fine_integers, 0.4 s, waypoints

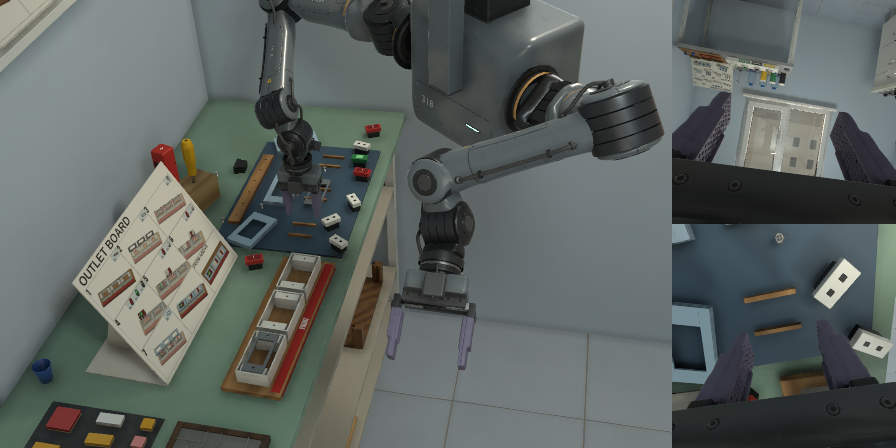R 235 -369 82, 0 0 -100, -64 76 0, 60. L 511 431 420, 67 55 -50, -64 77 0, 94. Base. Camera 1098 1145 1403, -42 -66 -62, -81 58 -7
23479,-36870,8250,10773,-29467,14,5979,51135,43092,41999,-7256,19935,4156,9400,0,0,0

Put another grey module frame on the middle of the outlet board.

12712,-47385,6975,10803,-29449,2,5979,51145,43095,42014,-7262,19925,4172,9400,2,5,-1
